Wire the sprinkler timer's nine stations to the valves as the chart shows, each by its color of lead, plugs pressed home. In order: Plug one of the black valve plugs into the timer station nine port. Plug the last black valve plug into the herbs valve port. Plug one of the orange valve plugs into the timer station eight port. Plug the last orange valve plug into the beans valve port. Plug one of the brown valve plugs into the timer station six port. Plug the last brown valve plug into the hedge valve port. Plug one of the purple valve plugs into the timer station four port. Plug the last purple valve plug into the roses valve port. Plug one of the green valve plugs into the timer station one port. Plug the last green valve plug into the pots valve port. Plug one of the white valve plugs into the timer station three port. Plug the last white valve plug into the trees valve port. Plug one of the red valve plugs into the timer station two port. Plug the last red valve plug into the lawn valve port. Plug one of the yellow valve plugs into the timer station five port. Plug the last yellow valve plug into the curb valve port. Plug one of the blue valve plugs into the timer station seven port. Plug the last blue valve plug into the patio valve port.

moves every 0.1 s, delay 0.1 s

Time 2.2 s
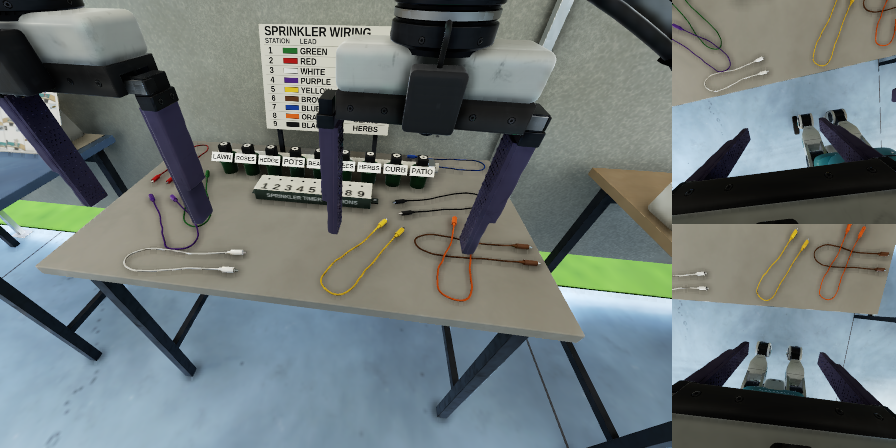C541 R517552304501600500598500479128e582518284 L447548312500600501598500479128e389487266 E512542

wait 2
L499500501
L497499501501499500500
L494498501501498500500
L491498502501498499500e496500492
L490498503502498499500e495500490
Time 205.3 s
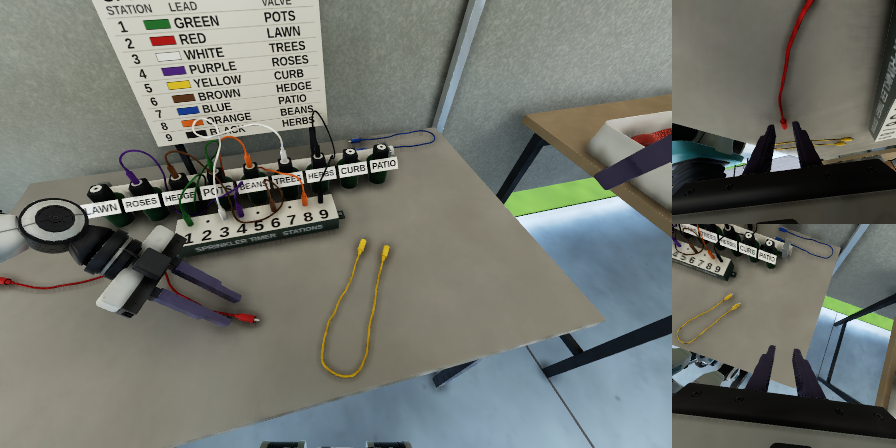C549 R592559321485594532590500543032e637528242 L456618299569571487519500598031e368539253 E500550

L510512497
L507508498
L504504500
L503503500500500500474
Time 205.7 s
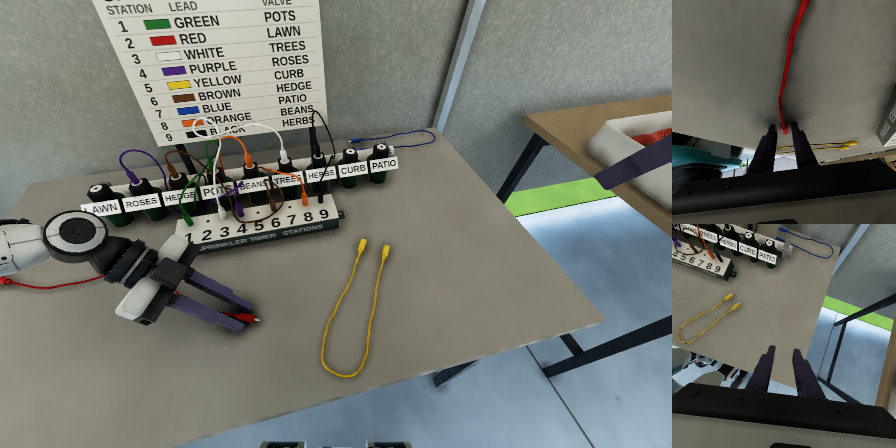C549 R592559321485594532590500543032e637528242 L460621298569571487519500598026e369540257 E500550

hold
hold
hold
hold
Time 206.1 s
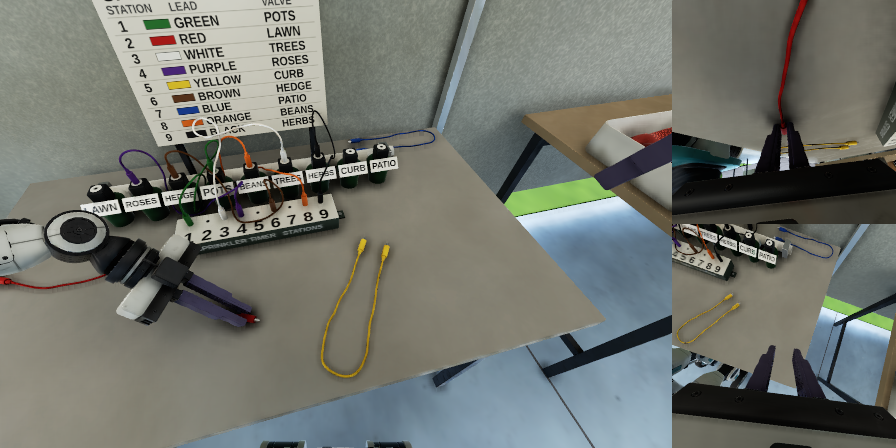C549 R592559321485594532590500543032e637528242 L460621298569571487519500598012e369540257 E500550

hold
L501499499
L501493499500500501500
L499481502501503506500
L497472506503506511500
L496466508505510517500
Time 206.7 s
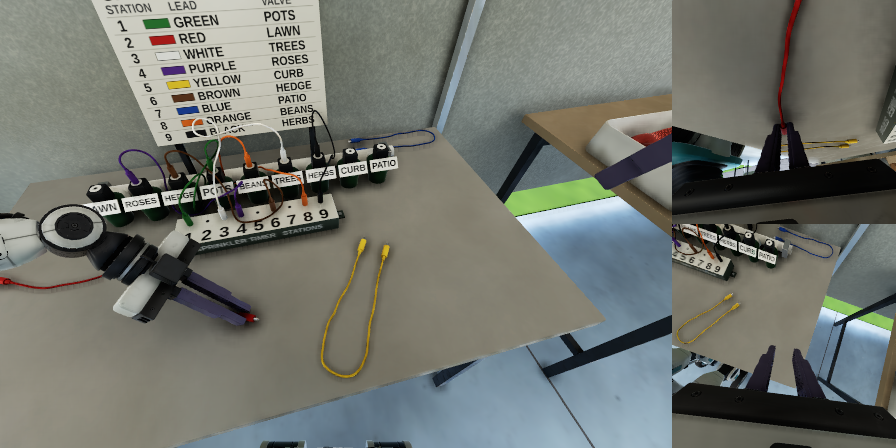C549 R592559321485594532590500543032e637528242 L460617298566574486520500598012e369539257 E500550

L494463509507512522500
L494460510508513525500e519466531
L494459509510514526500
L493460509512515526500
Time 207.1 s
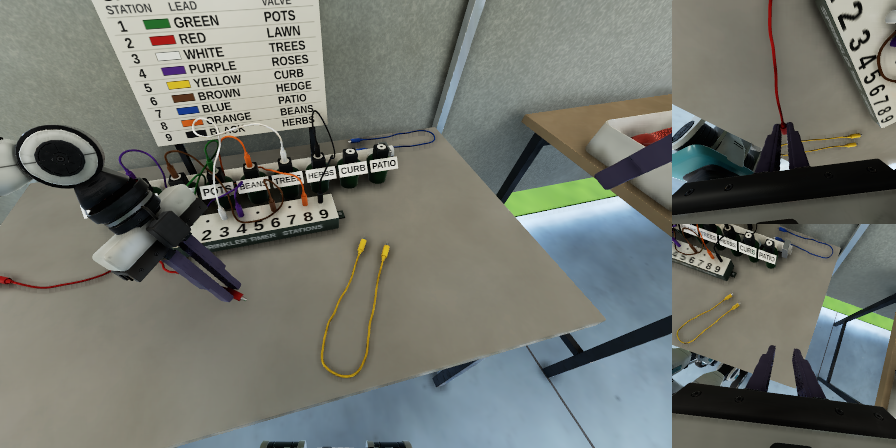C549 R592559321485594532590500543032e637528242 L458601302538591486536499593012e374528266 E500550

L492463510513514524500
L489469516514514523500
L486474523515514523500e527468515
L482481530516514522500e524474511
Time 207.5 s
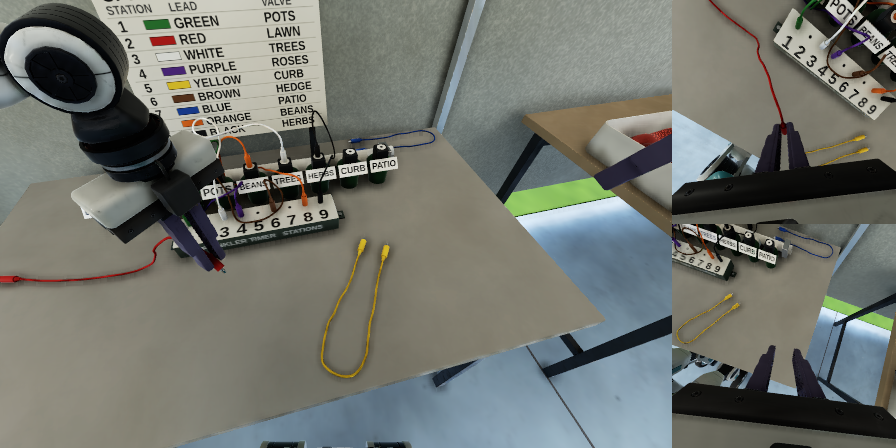C549 R592559321485594531590500543032e637528242 L454585307500600502556499583011e385512277 E500550

L479486535518514521500e518482507
L478492538520514520500e512489505
L478497539520514518500e508495504
L480504537520513516500
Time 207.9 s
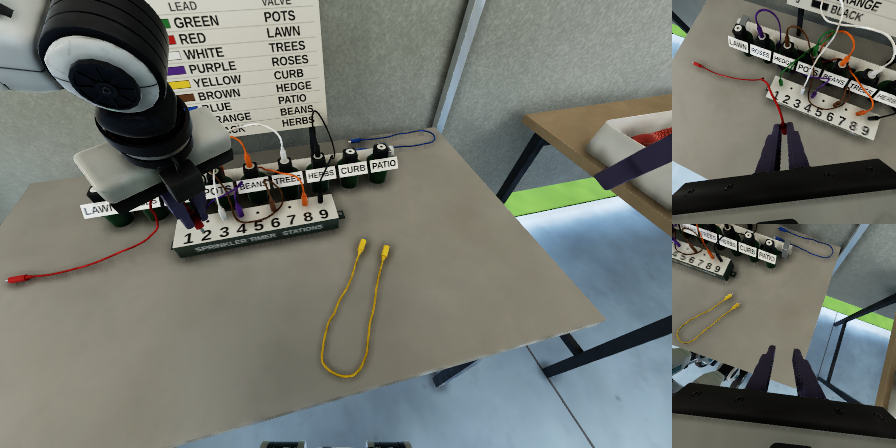C549 R592559321485594531590500543032e637528242 L446579320474593527571499570011e394504280 E500550

L482512533518512514500
L486524524513509510500
L490535516508506505500
L493542512504503502500
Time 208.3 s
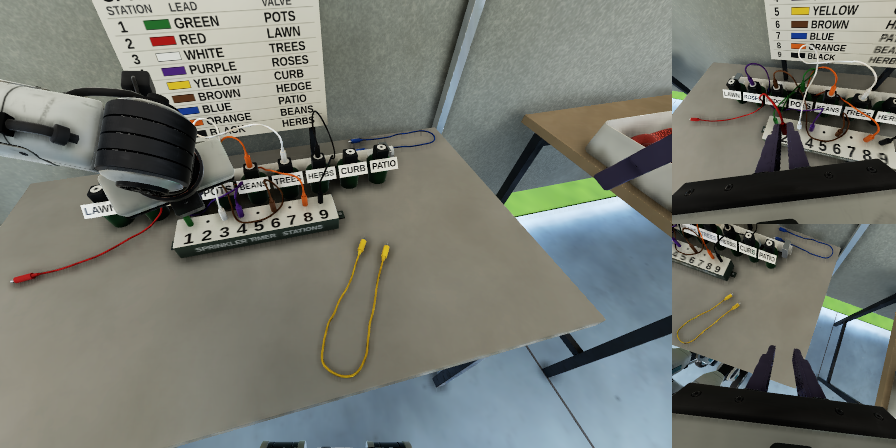C549 R592559321485594532590500543032e637528241 L437584337462572558584500555011e395507283 E500550

L495544509e501532512
L494537510e500528508
L492526512e498519503
L491514513e493515498
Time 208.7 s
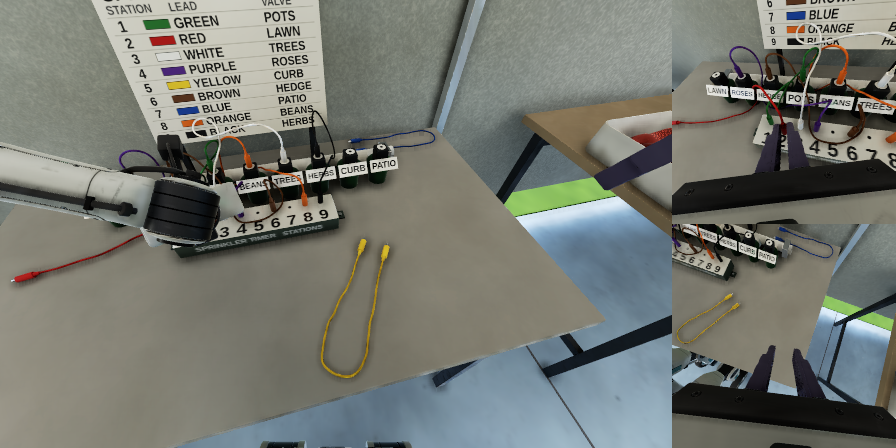C549 R592559321485594531590500543032e637528241 L434601342462569562585500553011e395519288 E500550

L492507512e491515496
L494503510e495509497
L496501507e497503498
hold
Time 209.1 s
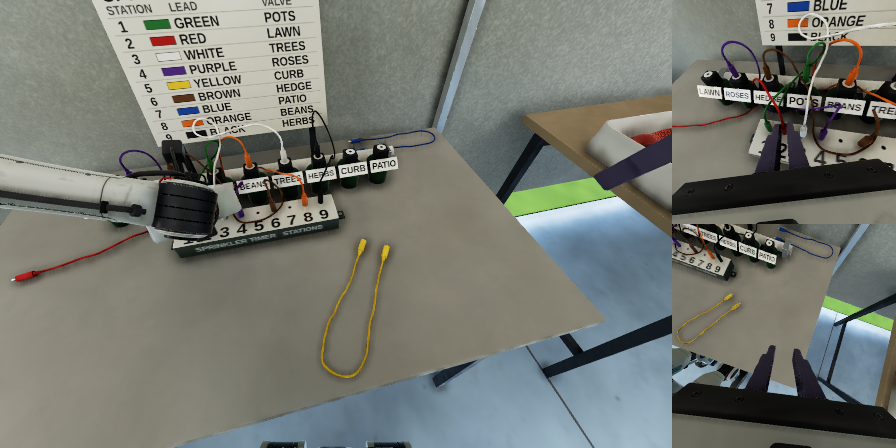C549 R592559321485594531590500543032e637528241 L431605347462569561585500553011e393524287 E500550

hold
hold
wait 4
L500503501
L500506501
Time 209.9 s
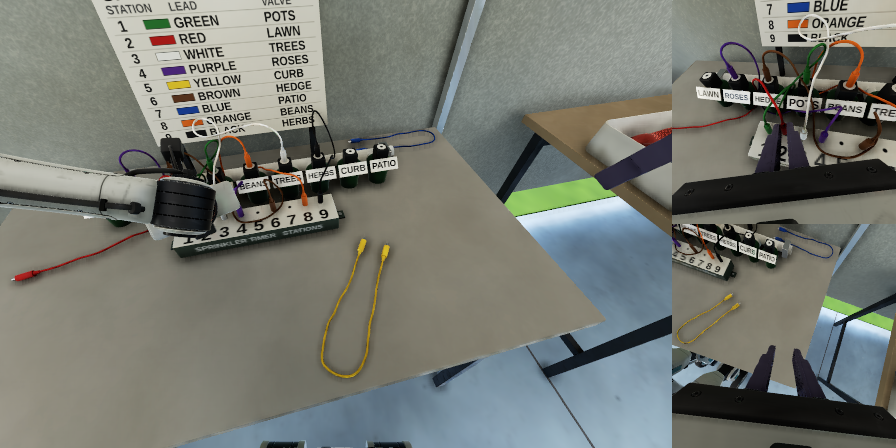C549 R592559321485594532590500543032e637528242 L430605348462569561585500553011e392524287 E500550

L500508501
L500508500
L500509500
L500511500500500500500
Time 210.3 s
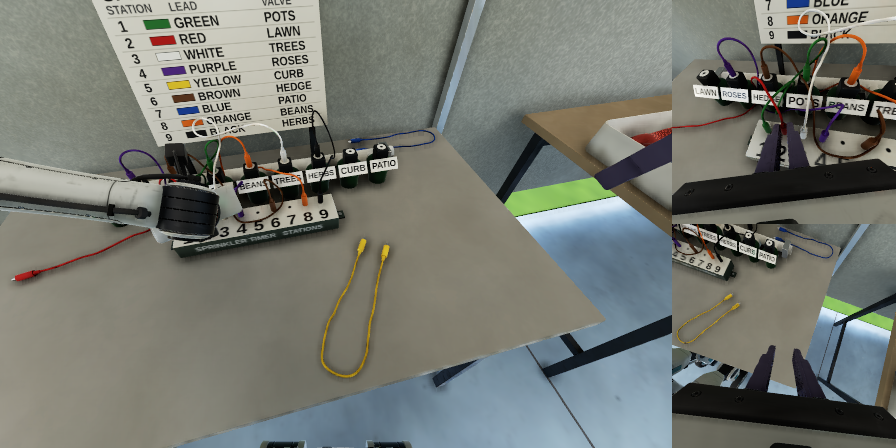C549 R592559321485594532590500543032e637528242 L430607348462569562585500553012e393526288 E500550

L499512500
L499513499
hold
hold
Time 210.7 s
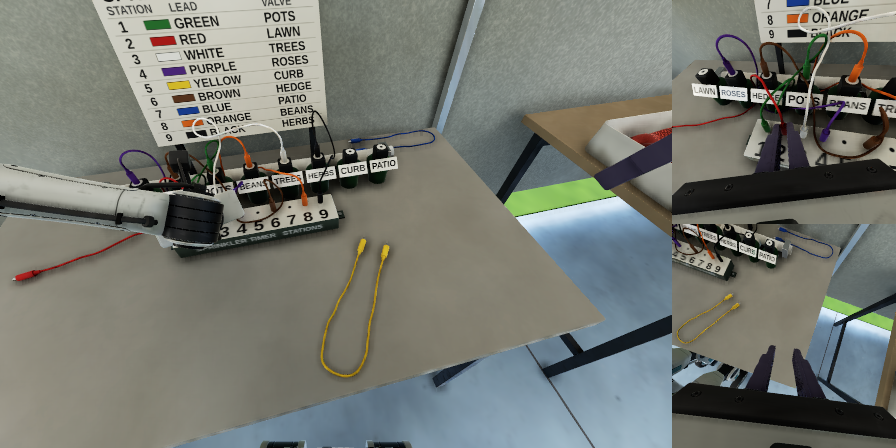C549 R592559321485594532590500543032e637528242 L430609349461567563585500553011e393528289 E500550

L499507499
L499504499
L499501500
L499499500
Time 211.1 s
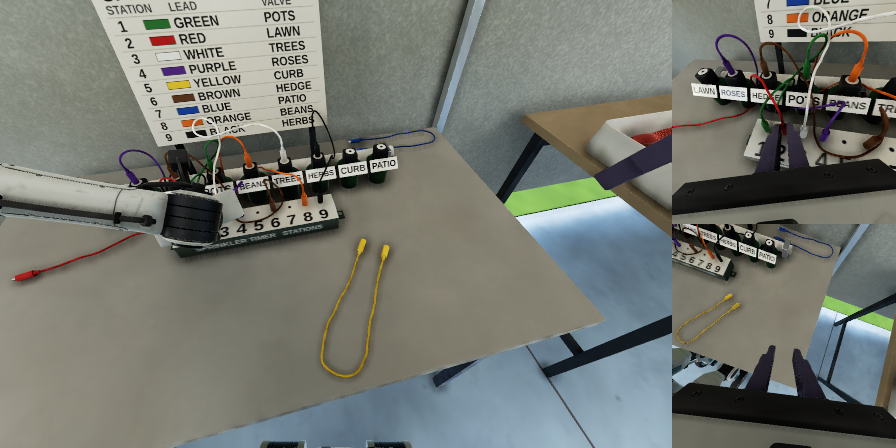C549 R592559321485594532590500543032e637528242 L430609349461568563585500553011e393527288 E500550

hold
hold
L499498500500500500515
L499498500500500500512
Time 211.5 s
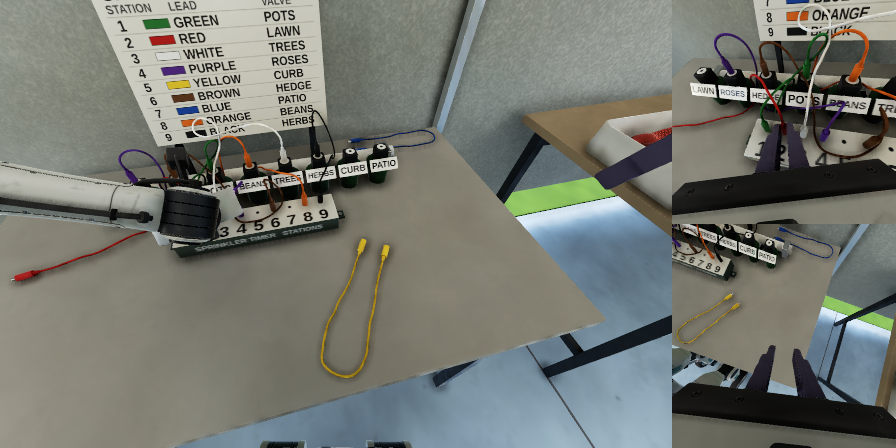C549 R592559321485594531590500543032e637528242 L430609348462569562585499552011e393527288 E500550

hold
hold
hold
L501501500
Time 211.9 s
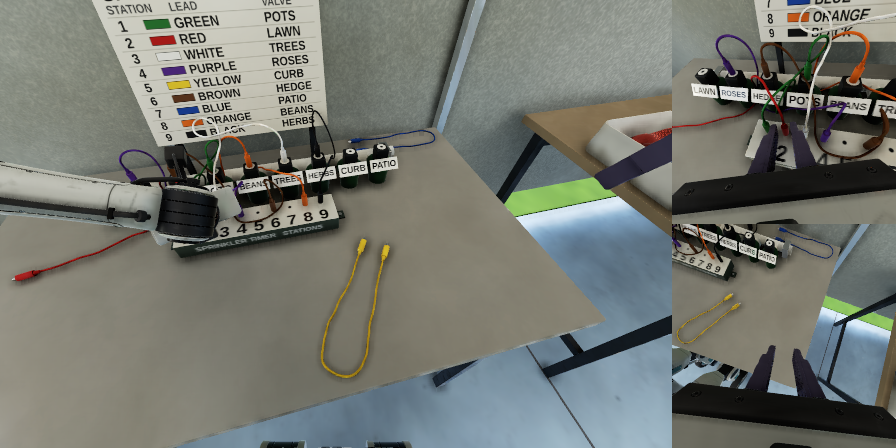C549 R592559321485594532590500543032e637528242 L430609348462569562585499553023e392527287 E500550

L502499499
L502496497
L504490494499501500500e501492499
L507483490498502499500e498487496
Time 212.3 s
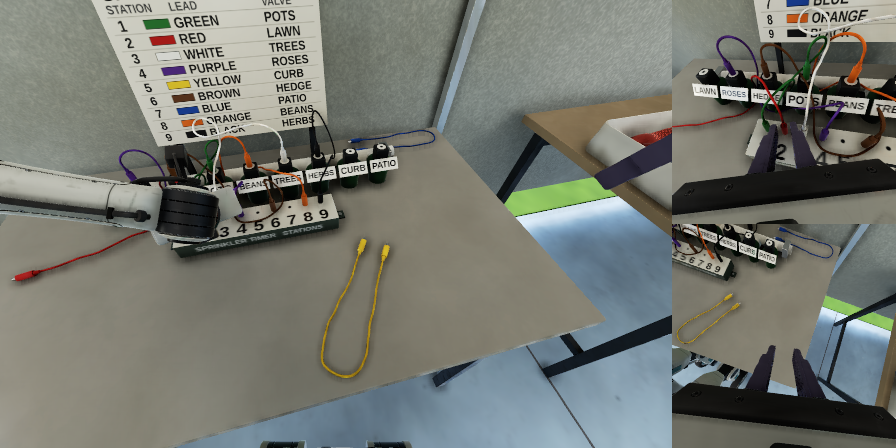C549 R592559321485594531590500543032e637528242 L431607347462569562585500552023e392527287 E500550

L509474486495506498500e488483487
L510465483492512496500e479478475
L506461481488517495503
L499460480484520495500
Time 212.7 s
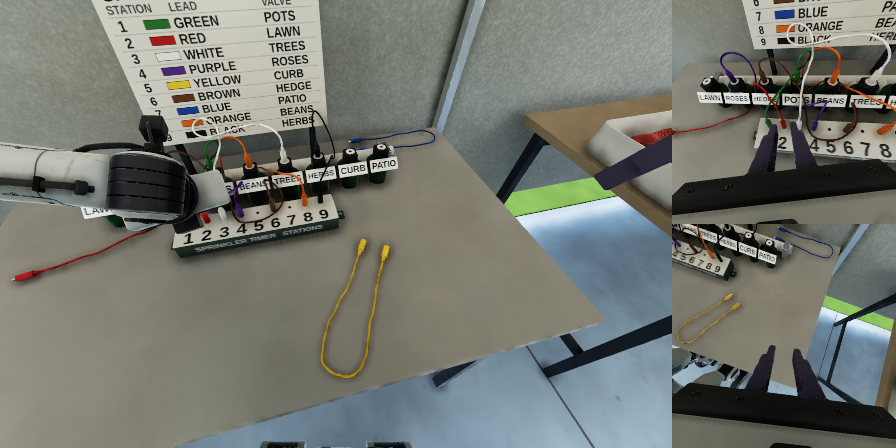C549 R592559321485594531590500543032e637528241 L435594341474576559592500540023e387519281 E500550

L487467482481523496507
L471477486481524496500
L458487488481524497500
L449494489481524500500
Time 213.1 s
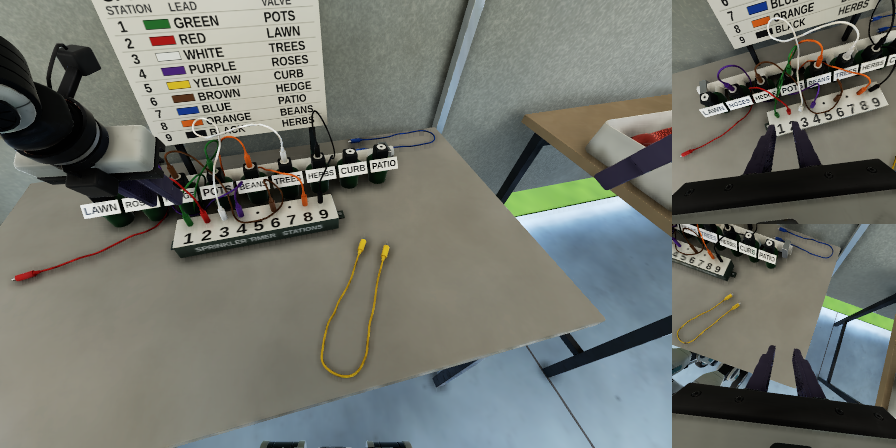C549 R592559321485594532590500543032e637528242 L426582334497591541600501507030e373517260 E500550

L444498490481524502500
L442499491481524504500e499499497
L440499492481524506505
L438498492482524508500
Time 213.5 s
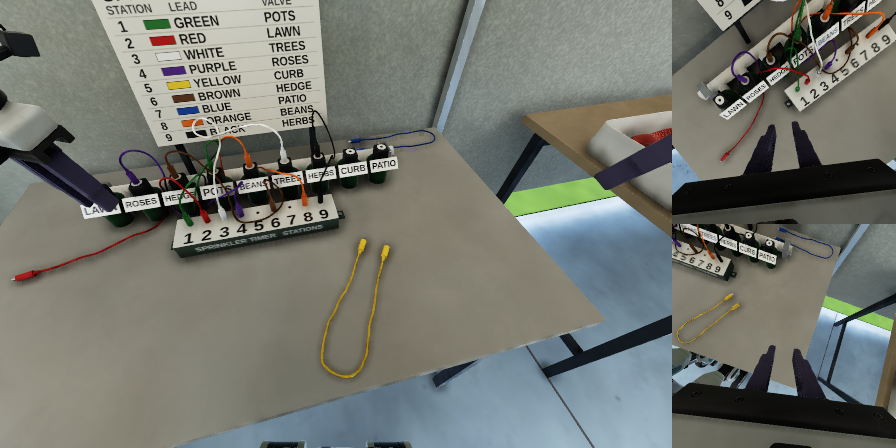C549 R592559321485594532590500543032e637528241 L405580330505598517597500474030e368521252 E500550

L439500491483524510500
L440501492484524512500e510492519
L444507493484524514497e511492519
L449514494486524516500
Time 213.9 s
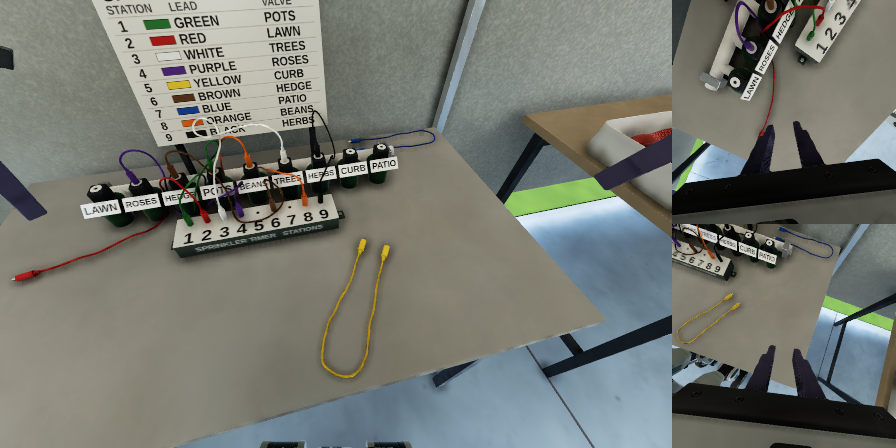C549 R592559321485594532590500543032e637528241 L378580327495599491581499441035e372518259 E500550

L455525495487524516500
L462536497489523516507
L471543498491520515500
L478544498494516512500
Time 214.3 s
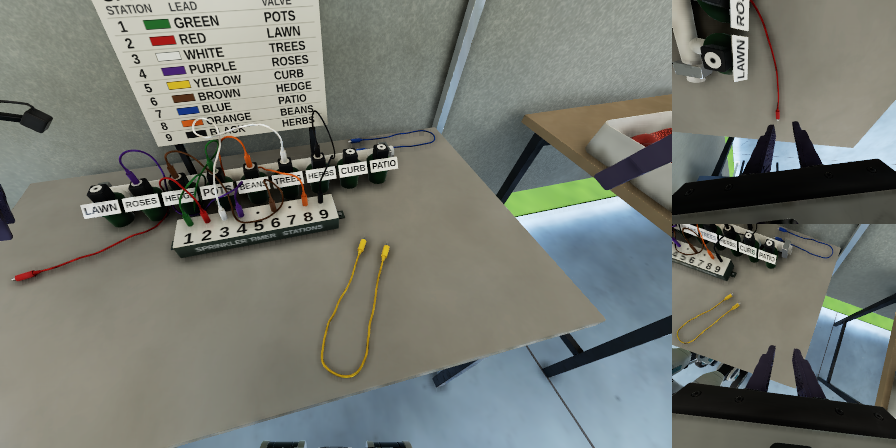C549 R592559321485594532590500543032e637528241 L358593325465591478552500415032e374520264 E500550

L484541497497511508500e498519503
L489535497499505504500e497521500
L493526498
L495516499
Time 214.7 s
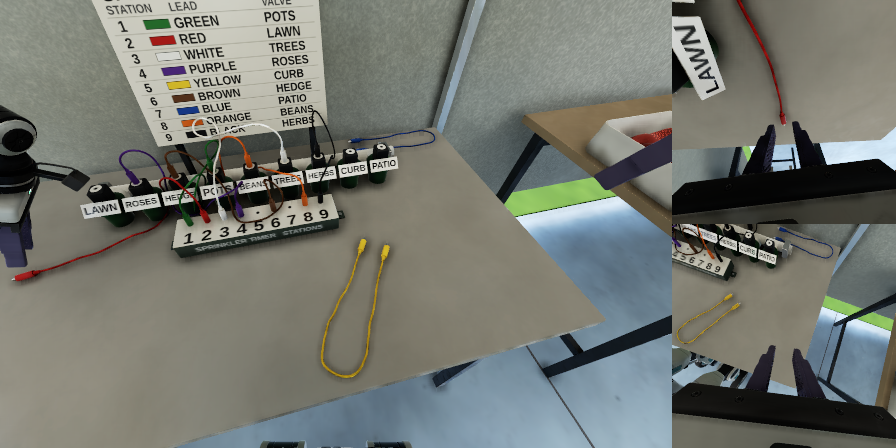C549 R592559321485594532590500543032e637528242 L351610323454586479541499409032e374528266 E500550

L497509499
hold
L500501500
hold
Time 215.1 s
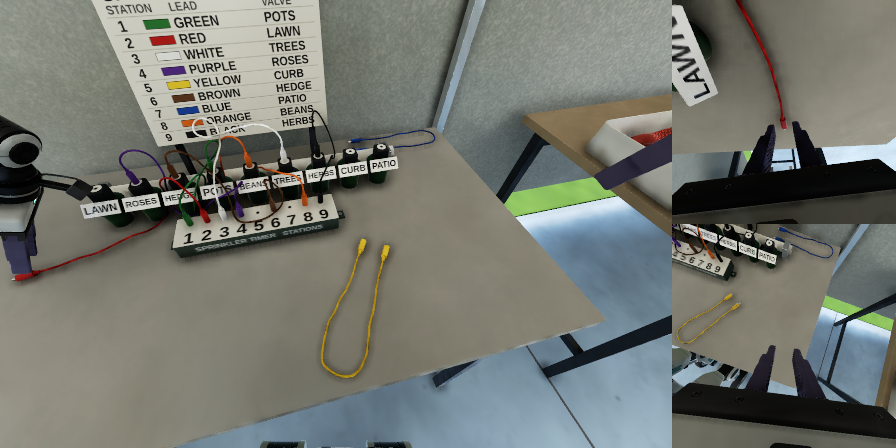C549 R592559321485594532590500543032e637528242 L350613323454586479541500409032e374530266 E500550

hold
L496507499500500500496
L491514498500500500494
L490517497
L491517497500499500500
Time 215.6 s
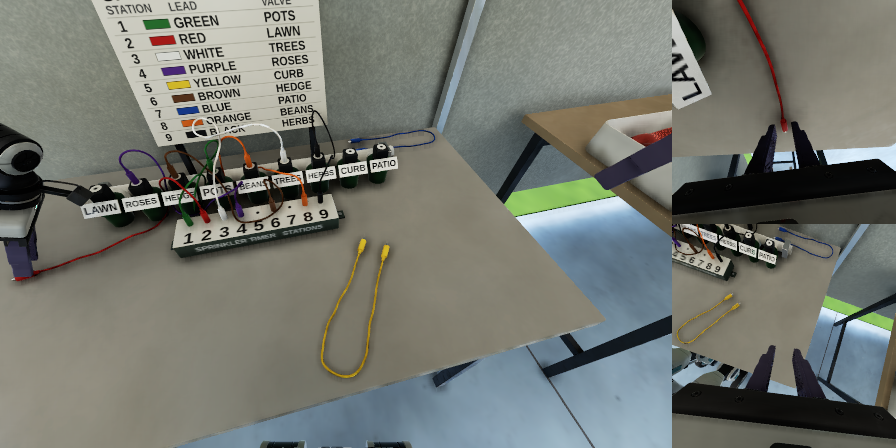C549 R592559321485594532590500543032e637528242 L348617323454586479541500409026e374531266 E500550

L492513497
L495509498
L497504499
hold
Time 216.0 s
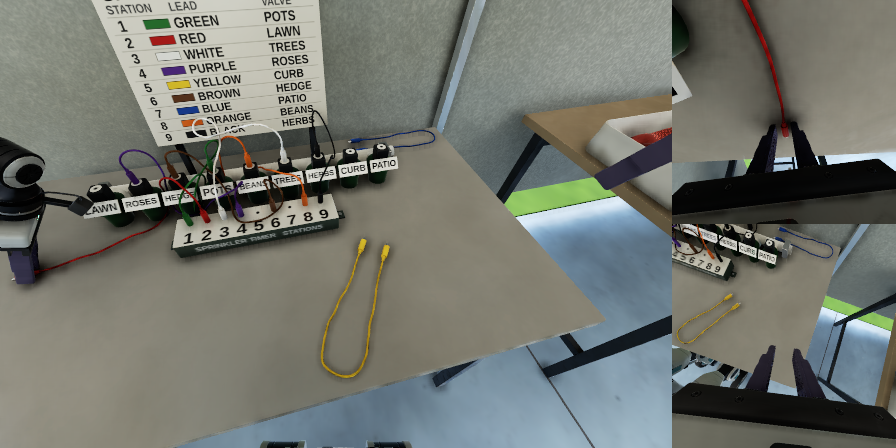C549 R592559321485594532590500543032e637528242 L345622322454586479542500409026e374533267 E500550

hold
L499502500500500500474
hold
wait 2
L499502499
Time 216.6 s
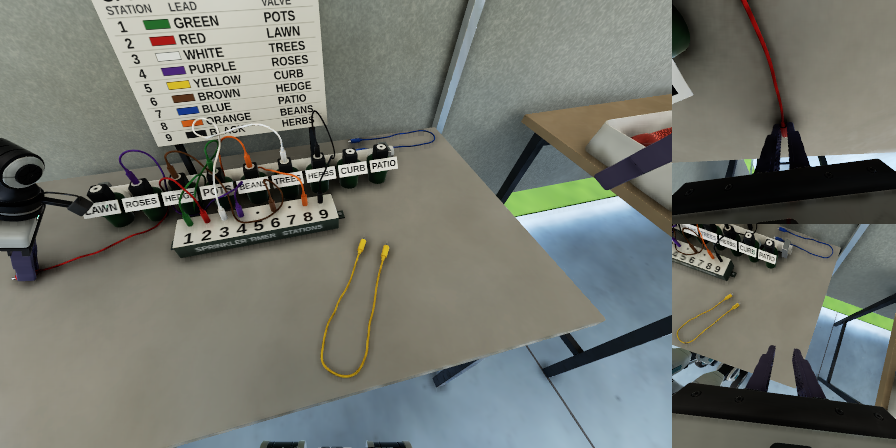C549 R592559321485594532590500543032e637528242 L345622322454586479541500409012e374534267 E500550

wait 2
L499498499
L500492500501500499500
L502480502503498495500
L503470504505495490500
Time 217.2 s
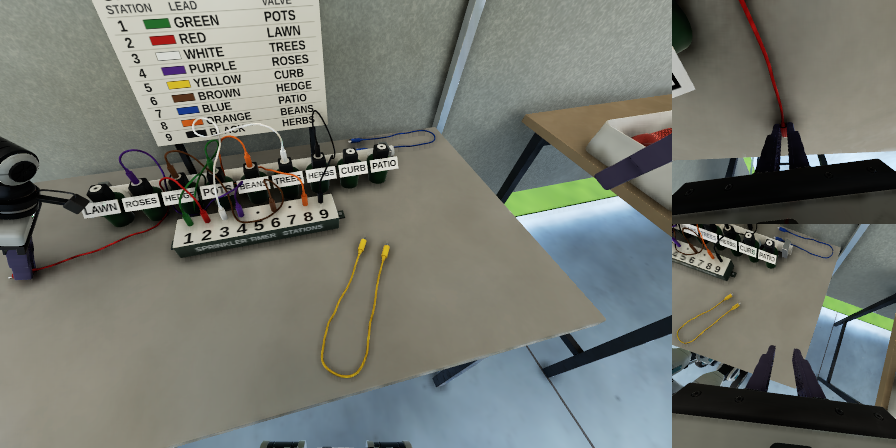C549 R592559321485594531590500543032e637528241 L345619322455587480542500409012e373533266 E500550

L505465507509492483500
L507462508512490478500
L507461507514489476500
L506461505515488476500
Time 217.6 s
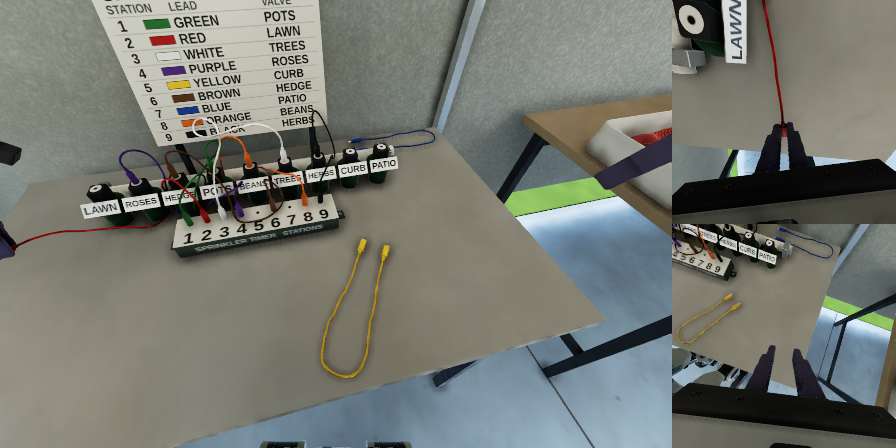C549 R592559321485594532590500543032e637528242 L347603325483598490553501415012e369530258 E500550

L506460505517488477500
L507460507518488478500
L511463512519489479500
L515466518520489479500
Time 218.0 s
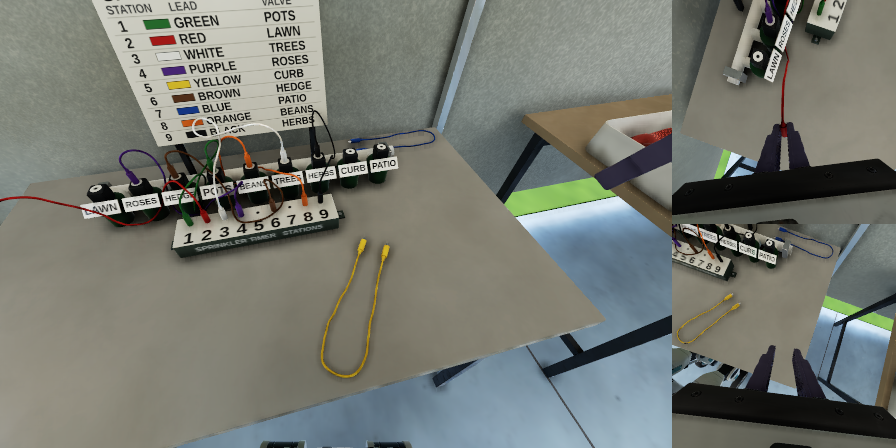C549 R592559321485594532590500543032e637528242 L350586328517597517568501427012e366530247 E500550

L519469524521488480500
L521473527522488481500
L522479529523489482500
L522487529523489483500
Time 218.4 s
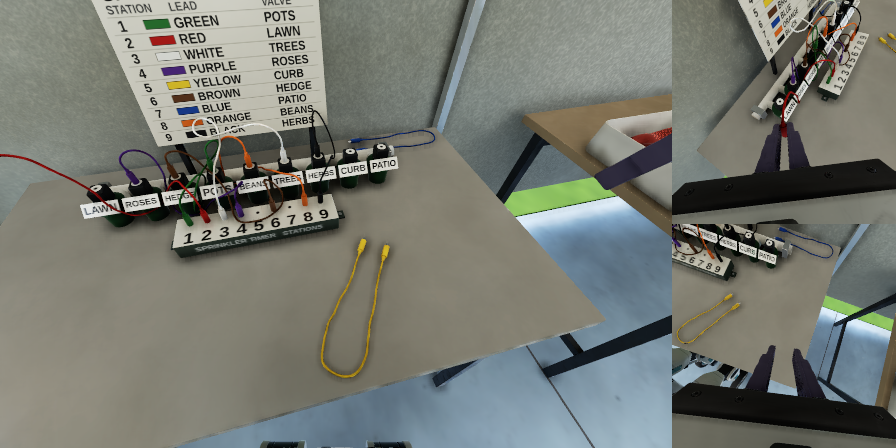C549 R592559321485594531590500543032e637528242 L359573338538578551580500440012e364533237 E500550

L521502527521490486500
L518517524517492489500
L512532519511495494500
L508541515505498498500
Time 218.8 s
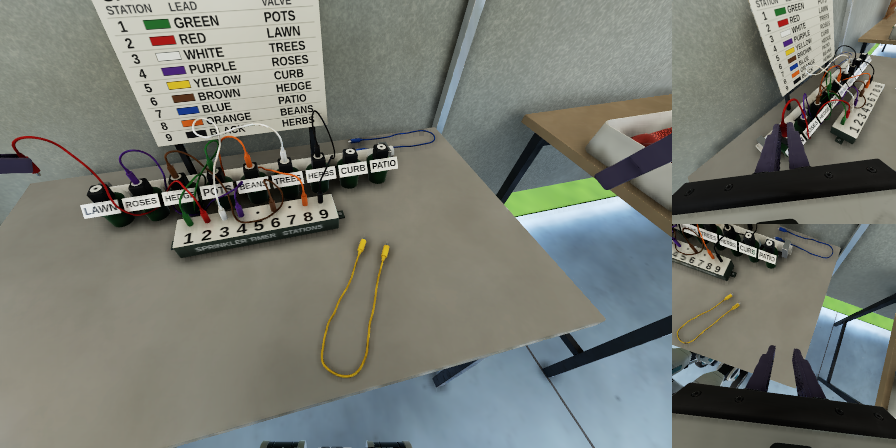C549 R592559321485594532590500543032e637528242 L367575349542552574587499451012e363536228 E500550

L507536514502499499500
L507526513
L508515513
L508507513
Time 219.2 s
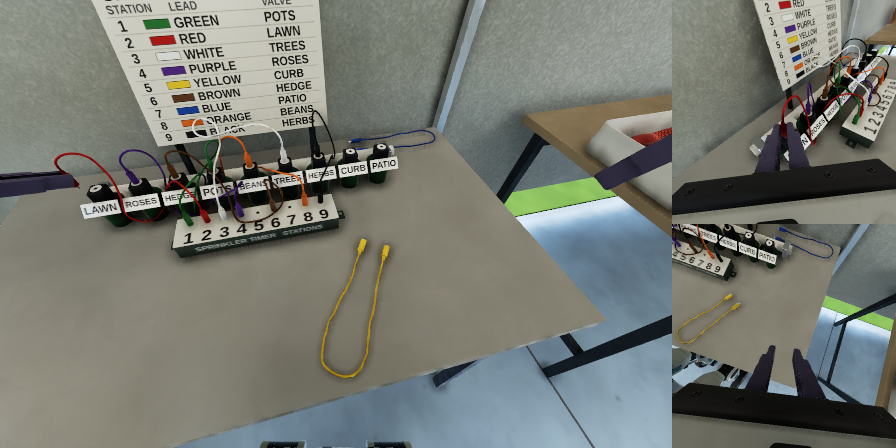C549 R592559321485594532590500543032e637528241 L370588355542549577588499453012e363536233 E500550

L506502510
L504501506
hold
L501500501
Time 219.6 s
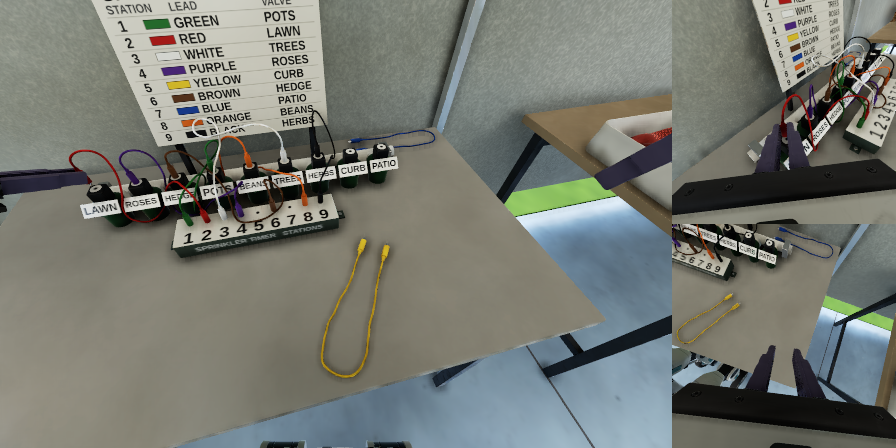C549 R592559321485594532590500543032e637528242 L373590359541549577588500453012e364536237 E500550

hold
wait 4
L501503499
L502506498
L502508498
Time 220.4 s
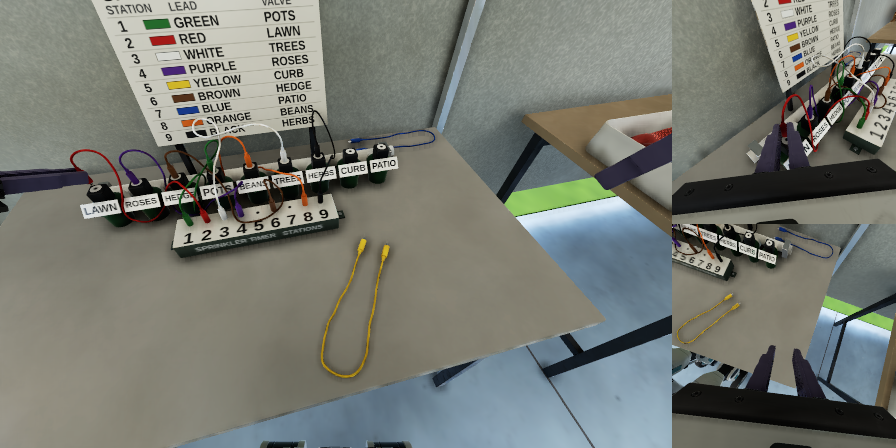C549 R592559321485594532590500543032e637528242 L373590360541549577588500453012e364536238 E500550

L501508499
L501510499
L502511499
L501512500
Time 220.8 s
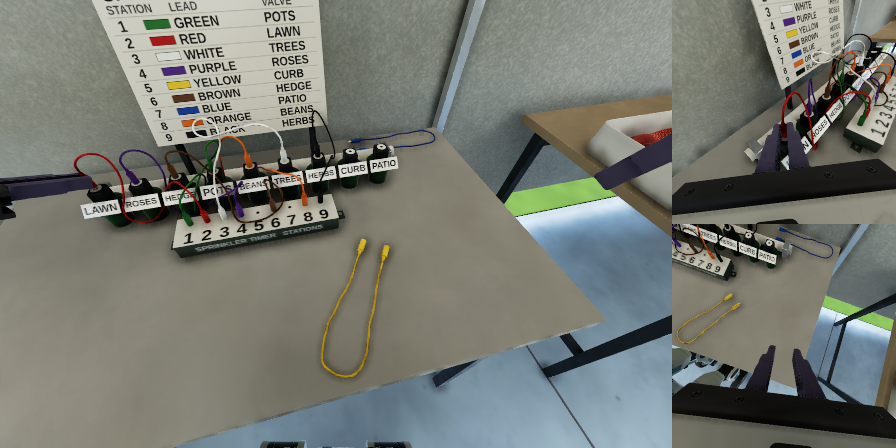C549 R592559321485594532590500543032e637528242 L373593359541548577588500453012e363537238 E500550

L501514500
hold
hold
L501507499
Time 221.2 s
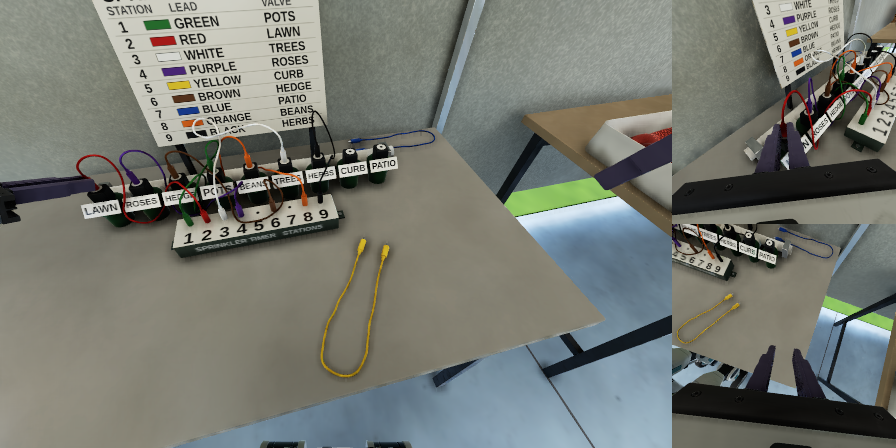C549 R592559321485594532590500543032e637528242 L373594359541547578588500453012e363537239 E500550

L501505499
L502502499
L502499499
hold
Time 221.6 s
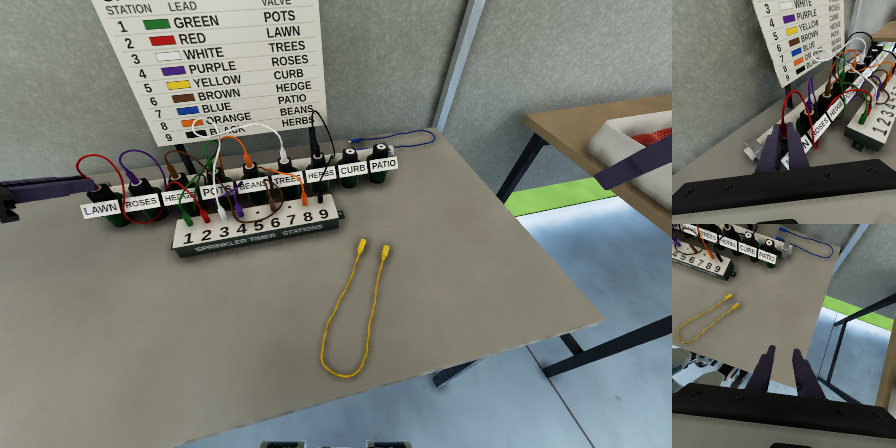C549 R592559321485594532590500543032e637528242 L373594359541548577588500453012e364537238 E500550

hold
hold
R497501500499496499500 L501499499500501500514
R492502500497492498500 L501499499500501500512
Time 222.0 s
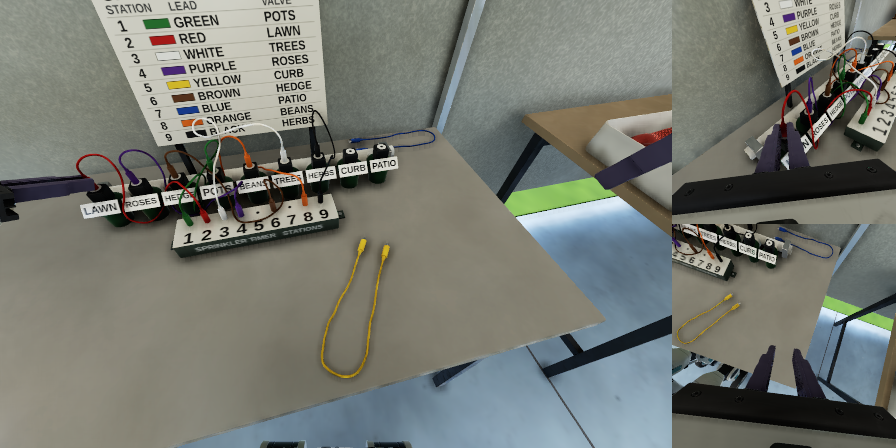C549 R592559321485594531590500544032e637528241 L373594359541549577588500453012e364537238 E500550

R484505501495487496500
R477508501493483495500
R472511501492478493500 L501499499
R468514501491474492500
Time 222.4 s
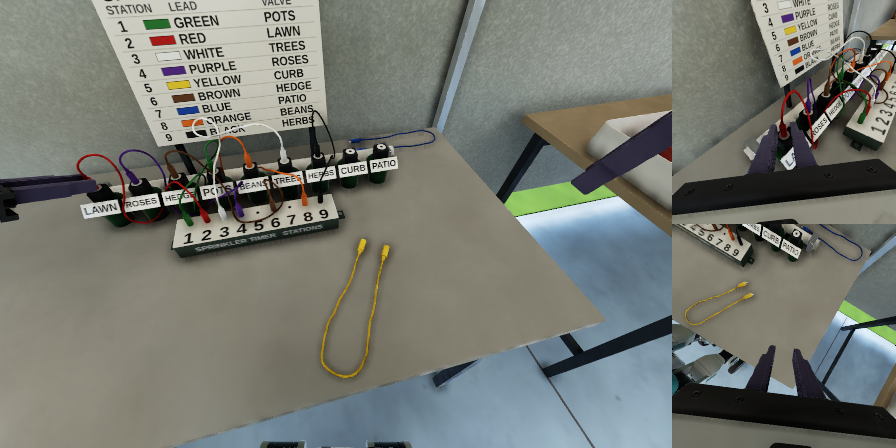C549 R584562322486597520578499563032e634525250 L373594359541549577588500452024e364537238 E500550

R467514502491473490500
R467513502492474489500e475487540
R466513502494474489500e472487538 L498498497
R466513502495474489500 L496494493
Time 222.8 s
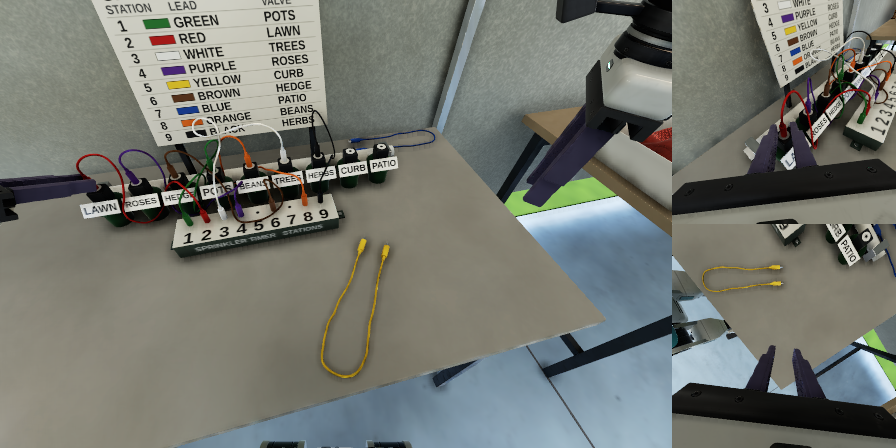C549 R570568322497600503546499589032e625519268 L374594359541549577588500452024e364537238 E500550

R466514502497473488500 L493488487498500500500
R466515502498473488500 L491481482496500501504
R465514503499474488500 L490472475494500503500
R464513504500474488500e457489527 L492466471490500505505
